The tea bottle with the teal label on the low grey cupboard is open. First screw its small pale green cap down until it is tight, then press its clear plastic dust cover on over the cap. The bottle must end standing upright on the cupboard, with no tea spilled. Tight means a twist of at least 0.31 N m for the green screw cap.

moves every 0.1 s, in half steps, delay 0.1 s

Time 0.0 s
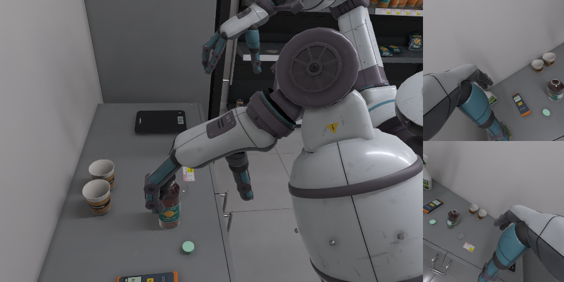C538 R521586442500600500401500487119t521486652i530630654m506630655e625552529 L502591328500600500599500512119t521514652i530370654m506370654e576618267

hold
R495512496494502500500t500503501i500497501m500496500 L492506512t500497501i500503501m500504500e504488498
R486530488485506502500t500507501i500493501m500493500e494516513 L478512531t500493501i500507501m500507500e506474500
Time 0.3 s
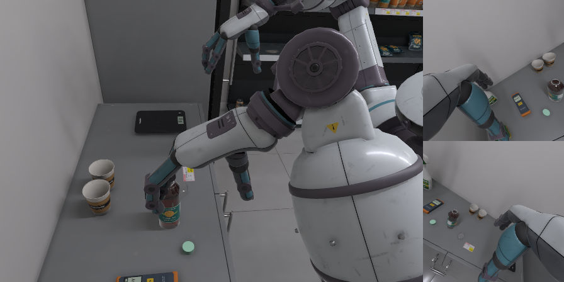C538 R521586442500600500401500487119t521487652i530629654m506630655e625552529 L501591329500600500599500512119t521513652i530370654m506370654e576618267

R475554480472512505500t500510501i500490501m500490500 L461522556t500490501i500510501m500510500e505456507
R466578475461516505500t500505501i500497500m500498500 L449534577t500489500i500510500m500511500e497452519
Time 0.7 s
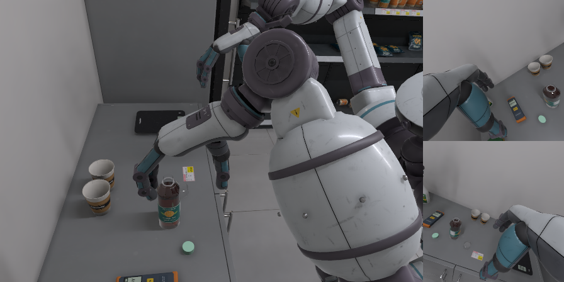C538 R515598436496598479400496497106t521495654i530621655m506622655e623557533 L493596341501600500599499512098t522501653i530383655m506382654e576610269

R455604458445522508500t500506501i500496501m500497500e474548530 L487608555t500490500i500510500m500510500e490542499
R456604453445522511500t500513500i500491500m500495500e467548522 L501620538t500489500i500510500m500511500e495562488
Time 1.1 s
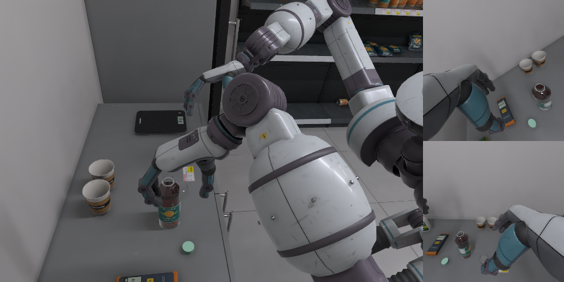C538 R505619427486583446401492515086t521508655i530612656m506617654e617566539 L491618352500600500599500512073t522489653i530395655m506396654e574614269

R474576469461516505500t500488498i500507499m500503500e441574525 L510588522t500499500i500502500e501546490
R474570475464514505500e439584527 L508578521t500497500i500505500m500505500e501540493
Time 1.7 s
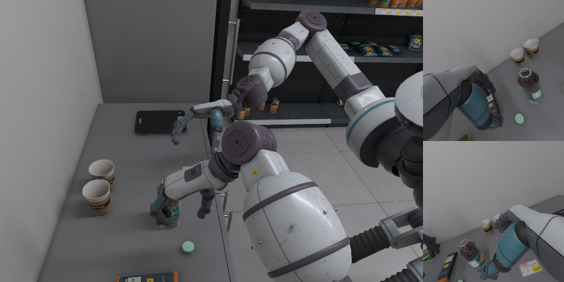C538 R496639417472558423405496531103t521496653i530619655m506619654e601584543 L493643358500600500599500513061t521482653i530401654m506400654e575628267

R478554470475510505500e443576498 L507572517e501536498
R474556466478508504500e440570490 L505576518e501538496
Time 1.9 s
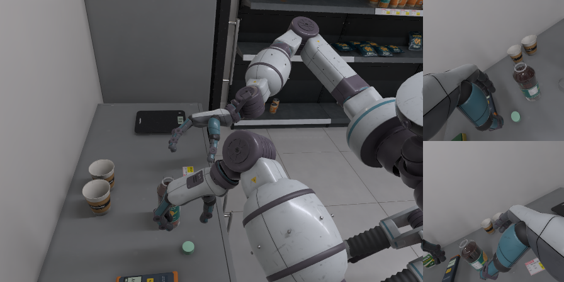C538 R494644414469551420406498535103t521496654i530619655m506619654e596592543 L494650359500600500599500513064t521484653i530399654m506399654e575631267

R474552456485506502500e436566482 L504578514e503540497
R475546449e436562476 L503580508e504540495
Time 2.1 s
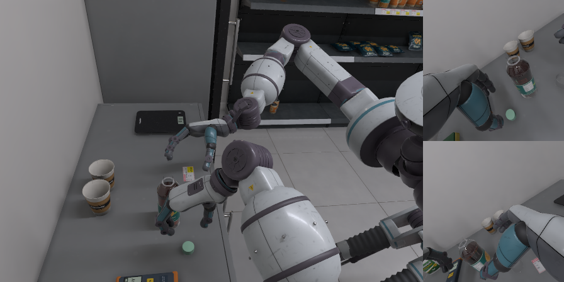C538 R491649410466544417407499538103t521496654i530619655m506619654e590598542 L495658361500600500599500513064t521484653i530399654m506399654e575635267

R478538452496502502500e443554474 L503570503
R483532459e455546479 L502560501
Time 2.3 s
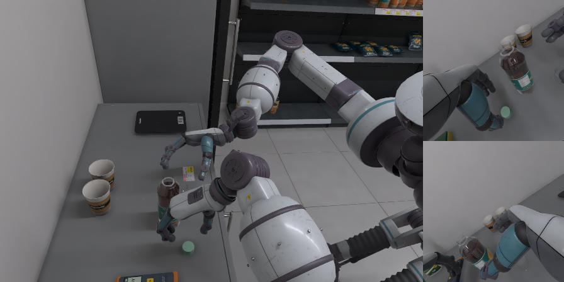C538 R488654405465543417408500538103t521496654i530619655m506619654e583605540 L495666362500600500599500513064t521484653i530399654m506399654e575639266

R488518474e471532485 L500536500
R496508489500500500500e488516495 L500518500
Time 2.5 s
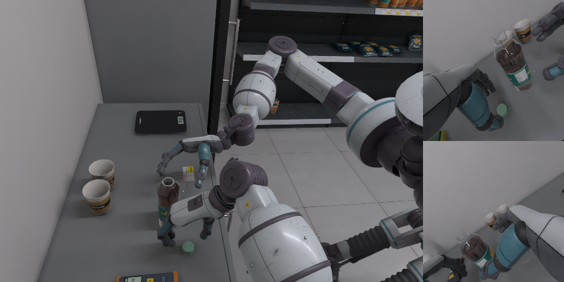C538 R487657401465542416408500539103t521496654i530619655m506619654e578609537 L495672362500600500599500513064t521484653i530399654m506399654e576642266

hold
hold
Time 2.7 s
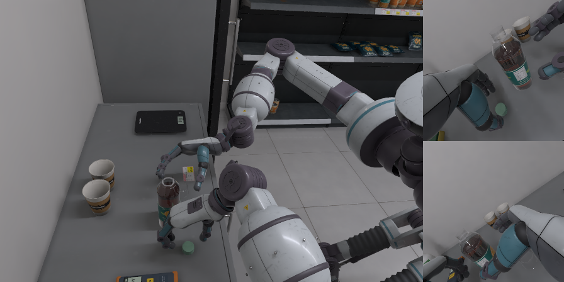C538 R486657400465542416408500539103t521496654i530619655m506619654e576611536 L495673362500600500599500513064t521484653i530399654m506399654e576643266

R495506485m500499500e487516494 L500512500t500499500i500501500m500501500
R488516468t500503500i500497500m500496500e469530478 L500528503t500496500i500504500m500504500
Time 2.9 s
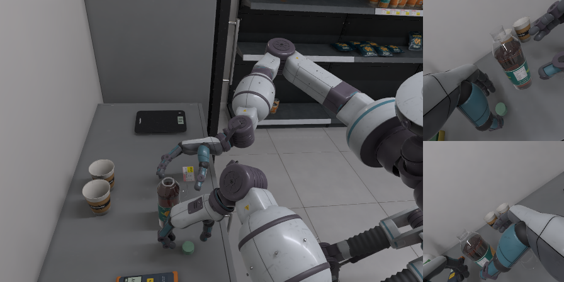C538 R487657400465542416408500539103t521496654i530619655m506619654e576611536 L495673362500600500599500513064t521484653i530399654m506399654e576643265

R483526456t500504500i500496500m500495500e460538473 L500538503t500495500i500505500m500505500
R481524454i500496500m500495500e458540469 L500534503i500505500m500505500
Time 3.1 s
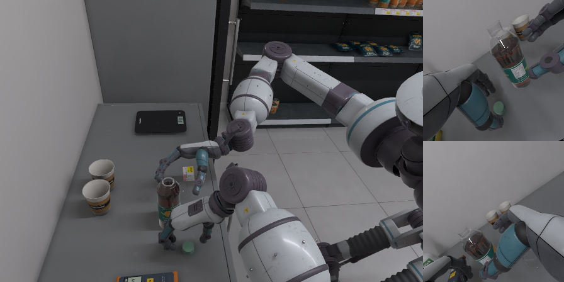C538 R485659396465542416408500539099t521498654i530617655m506617654e573614534 L495676363500600500599500513060t522482653i530402654m506402654e576645265

R486522456t500503500i500496500m500495500e464534468 L500528503t500496500i500505500m500505500
R488516463t500503500i500496500m500495500e468518470 L500520503t500496500i500505500m500505500
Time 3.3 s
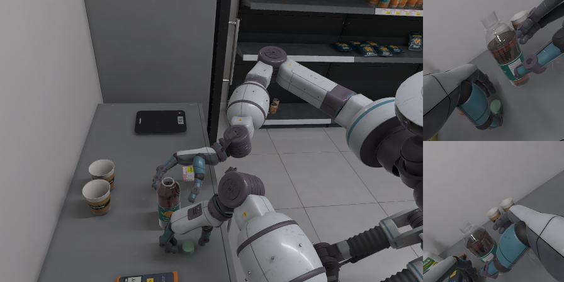C538 R483662391465543416408500538094t522500654i530615655m506614654e569618531 L495680363500600500599500513054t522479653i530405654m506405654e576646265

R491514471t500503500i500496500m500495500e474516472 L502512501i500505500m500505500
R493510478t500503500i500496500m500495500e482518481 L500502500t500496500i500504500m500505500
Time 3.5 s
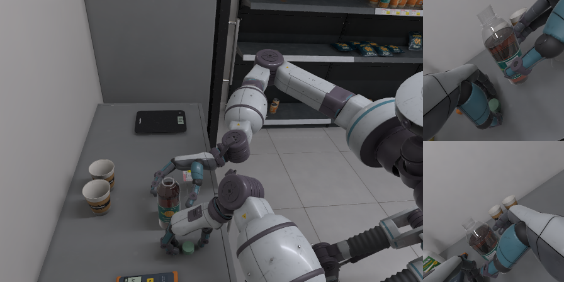C538 R482663387465542416408500538089t522502654i530612655m506611654e565621528 L495682363500600500599500513048t522477653i530408654m506408654e576648266

R496508489t500503500i500496500m500495500 Lt500496500i500504500m500505500
Rt500503500i500496500m500495500 Lt500496500i500504500m500505500
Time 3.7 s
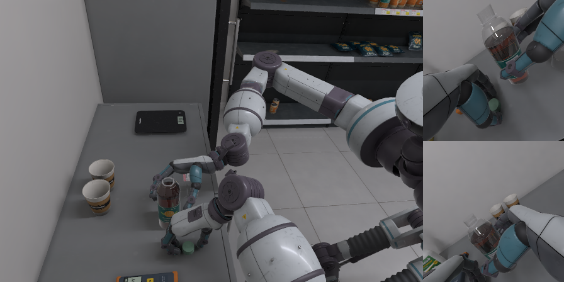C538 R481664385465542416408500538084t522504654i530610655m506607654e563622526 L495682363500600500599500513044t522475653i530411654m506411654e576648265

Rt500503500i500496500m500495500 Lt500496500i500504500m500505500
Rt500503500i500496500m500495500 Lt500496500i500504500m500505500
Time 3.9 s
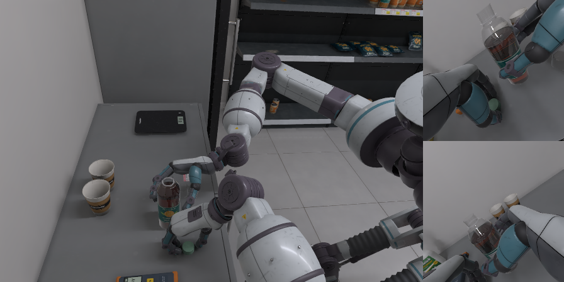C538 R481664385465542416408500539080t522506654i530607655m506604655e563623525 L495682363500600500599500513038t522473653i530413654m506414654e576648265

Rt500503500i500496500m500495500 Lt499496500i500504500m500505500
Rt500503500i500496500m500495500 Lt499495500i500504500m500505500
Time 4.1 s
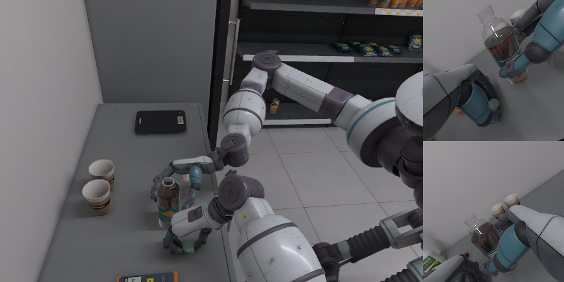C538 R481664385465542416408500538075t522508654i530605655m506601655e563623525 L495682363500600500599500513033t522470653i530416654m506418654e576648265

Rt500503500i500496500m500499500 Lt500495500i500504500m500505500
Rt500504500i500495500m500501500 Lt500500499i500504500m500501500
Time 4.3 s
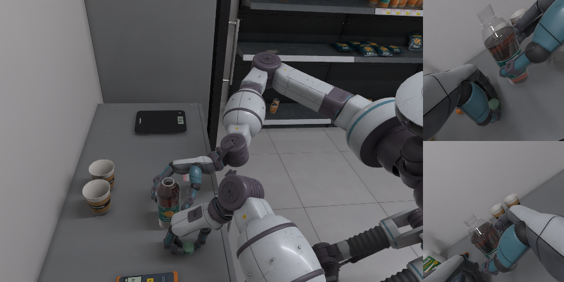C538 R481664385465542416408500539071t522509654i530602655m506599655e563623525 L495682363500600500599500513028t521468653i530418654m506420655e576648265

Rt500504500i500495500m500501500 Lt500501500i500504500
Rt500504500i501500500 Lt500497499i501500500m500501499
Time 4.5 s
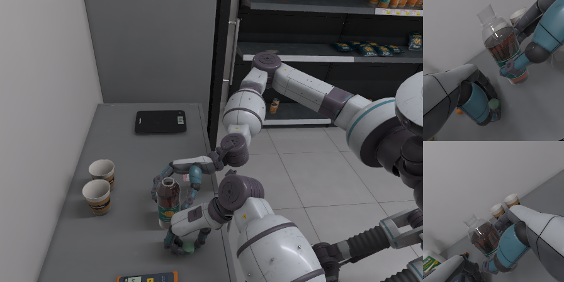C538 R481664385465542416408500539069t522511654i530600655m506600655e563623525 L495682363500600500599500513028t521469653i530420655m506421655e576648265

Rt500504500i500501500 L500486500500496500500t501491499i500502499m500503499
Rt500504500 L500462500500490500500t501486497i500505498m500505498
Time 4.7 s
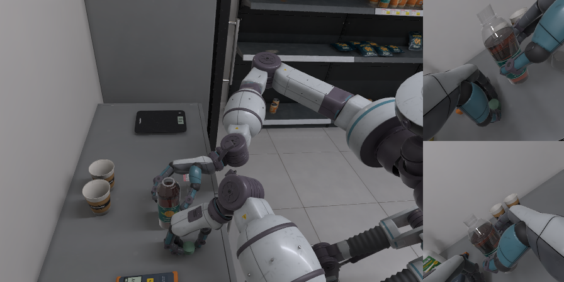C538 R481664385465542416408500539066t522514654i530600655m506600655e563623525 L495682363500600500599500513027t521468653i530420655m506421655e576648265

R500500500t500504500 L502430501500482500500
Rt500504500 L502406501500474500500e475450526
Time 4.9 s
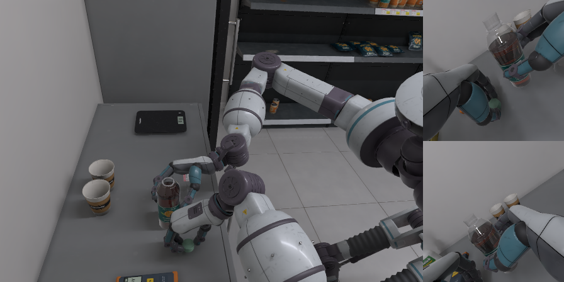C538 R481664385465542416408500539064t522516654i530601655m506601655e563623525 L495677363500600500598500518025t522466653i530421654m506421654e576646266

Rt500500499m500499500 L500390503500460500500i500506498e466426539
Rt500505499i500496499m500497499 L499384502500446500500t501488497i499507498m500506498e464388551
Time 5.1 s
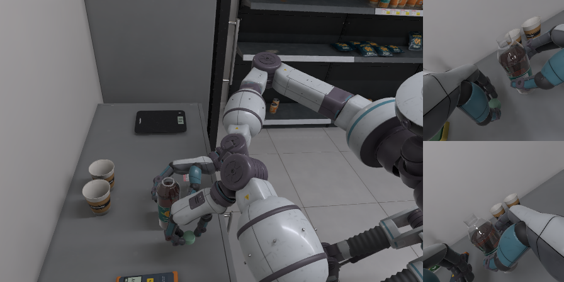C538 R481664385465542416408500538064t522517654i530601655m506601655e563623525 L495667363500600501596500528025t522466653i530421654m506421654e573642269

Rt500511499i500492499m500495499 L500384503498436499500t501487497i499508498e471354554
Rt500514499i500491499m500495499e500498500 L500384500498432499500e481338561
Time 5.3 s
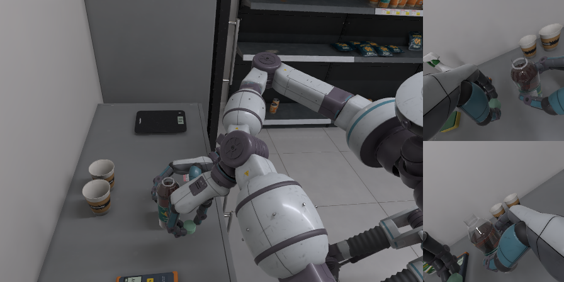C538 R481664385465542416408500538062t522517653i530599654m506600654e563623525 L495655363500600501588500548024t522466653i530421654m505421654e570632273

L502390501498436499500e490348566
Rt500515498i500491499m500494499 L499400502497442500500t500487497e501362562
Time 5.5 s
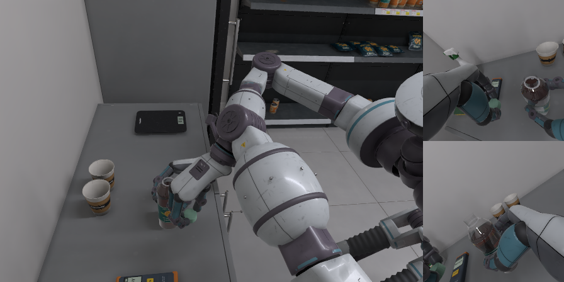C538 R481664385465542416408500538061t522518653i530599654m506599654e563623525 L495643363500600501574499567024t522466653i529421654m505421654e568616279

L493418508497444500500e509360572
L478446528498440499500e503370600
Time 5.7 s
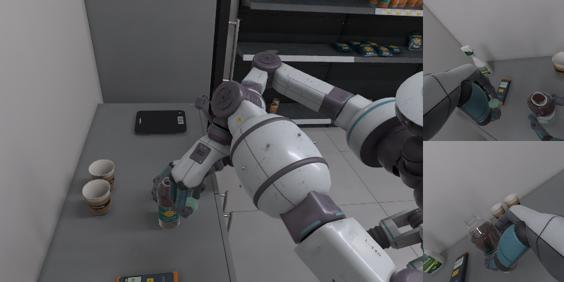C538 R481664385465542416408500538060t522518653i530599654m506599654e563622525 L495634363500600501559500581024t522466653i529421654m505421654e568601285

L462470552498438499500e492390631
L453494566498440499500e484422646
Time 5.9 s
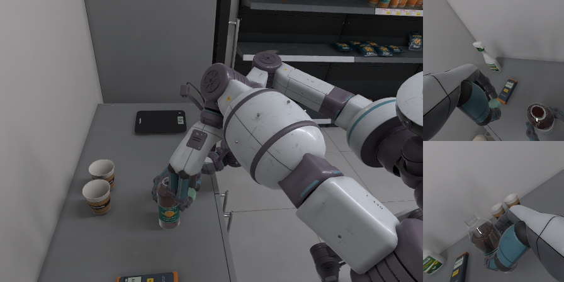C538 R481664385465542416408500539060t521519653i530599654m506599654e563622525 L493629367500600501539499592024t522466653i529421654m505421654e568587294

R499500502 L452502564499446502500e484446643
L457508555499454502500e486468631
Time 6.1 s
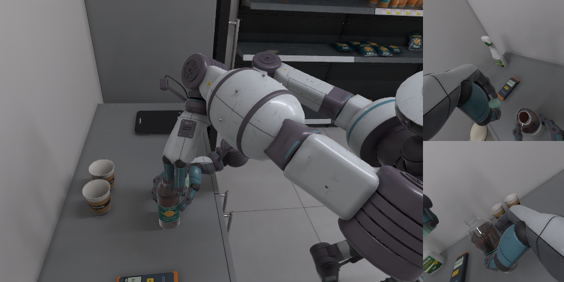C538 R481665385465542416408500538060t522518653i530598654m506599654e563622525 L488629374501600501519499598024t522466653i529421654m505421654e567579309

L464504548499460502500e490480618
L470504540499466502500e496488602
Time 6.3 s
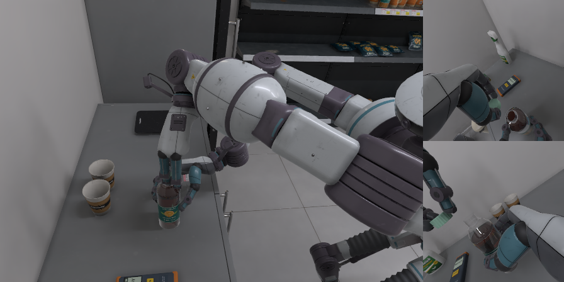C538 R481664385465542416408500538060t522518653i530598654m506599654e563622525 L483629379501600500502500600024t522466653i529421654m505421654e565575323

R500500500 L477504533499474502500e498494581
L487502518e499498547
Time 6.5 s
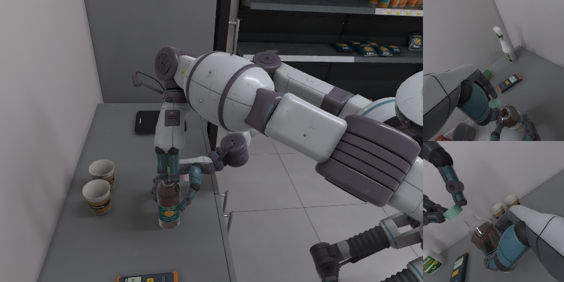C538 R481664385465542416408500539060t522518653i530598654m506599654e563622525 L480630383501600500490500600024t522466653i529421654m505421654e564574335

hold
Lt500489497i500506498
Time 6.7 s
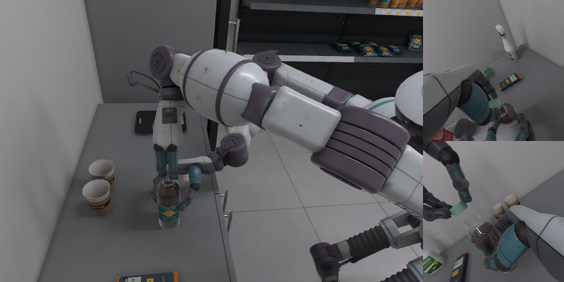C538 R481664385465542416408500538060t522518653i530598654m506599654e563622525 L479630385501600500487500599024t522466653i529421654m505421654e564574341

L501500498500500503500t500491498i500505499m501505499
hold
